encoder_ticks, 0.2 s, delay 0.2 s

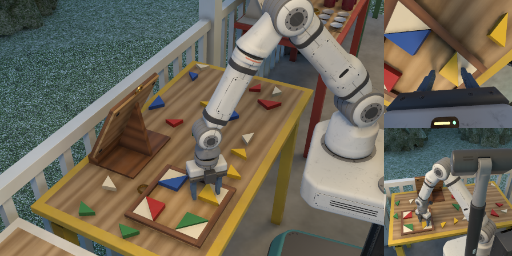R joints -36 36 118 0 25 88, 433 269 34, 0 0 -100, -79 -61 0, 63. Torso joints 505. Base. Camera 142 1140 960, 29 -75 -60, -94 -35 -1
1641,2461,3395,2049,2335,3052,63,505,0,0,2048

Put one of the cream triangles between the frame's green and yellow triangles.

1641,2447,3395,2049,2348,3052,64,505,0,0,2048
